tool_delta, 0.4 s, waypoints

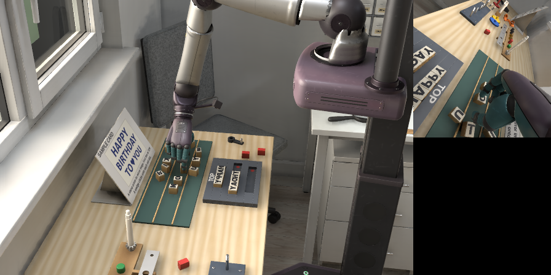R -66 924 1395, 0 100 0, -15 0 -99, 18, tips 15 24 124, 15 70 126, 6 43 74, -10 41 66, -21 39 60. Base. Camera 986, 0 51 86, 100 0 0

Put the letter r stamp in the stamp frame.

R455508499500500442501t500500500i500500500m500499499r500500500l500500500 B500500500
